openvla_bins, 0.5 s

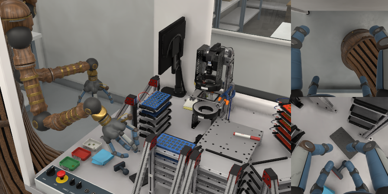R -69 245 1613, 60 72 34, -64 69 -34, 56, tips 0 -37 179, 38 0 179, 0 38 178, -38 0 179. L -334 42 2255, 0 87 50, 23 48 -84, 195, tips 0 110 179, 110 0 179, 0 -110 179, -110 0 179. Camera 1950, -1 -87 -49

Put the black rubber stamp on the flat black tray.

125 132 133 130 127 150 73 128 128 128 128 128 128 128 128 128 128 128 128 128 128 128 128 128 128 255 128 128 128 128 128 128 128 128 128 128 128 128
